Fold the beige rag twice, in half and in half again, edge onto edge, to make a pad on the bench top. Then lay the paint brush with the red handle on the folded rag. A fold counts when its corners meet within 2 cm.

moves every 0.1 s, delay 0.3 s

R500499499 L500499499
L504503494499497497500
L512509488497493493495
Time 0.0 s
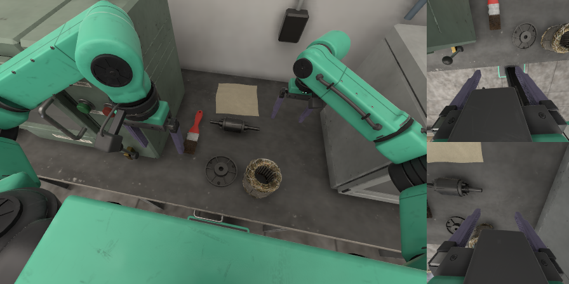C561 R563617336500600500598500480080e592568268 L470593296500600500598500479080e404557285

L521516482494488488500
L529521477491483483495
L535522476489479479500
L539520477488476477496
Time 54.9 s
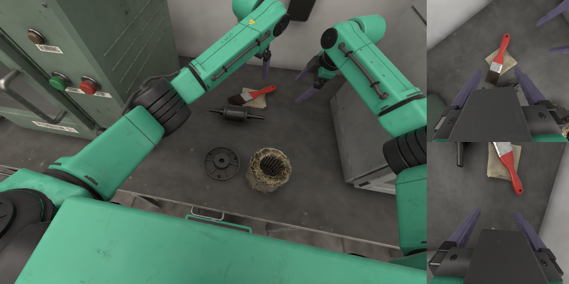C561 R578613364487596525516477596080e586561274 L537599373525593528574500433076e475564301

hold
hold
hold
hold
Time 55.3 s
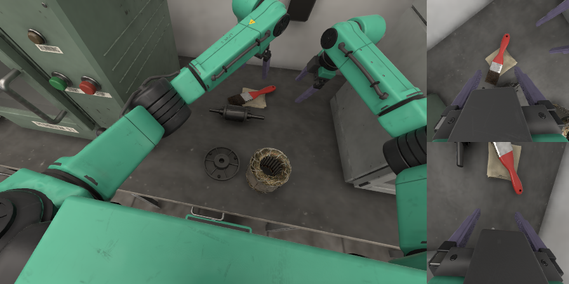C561 R578613364487596525516477596080e586561274 L537599373525593528575500433076e475564301

done
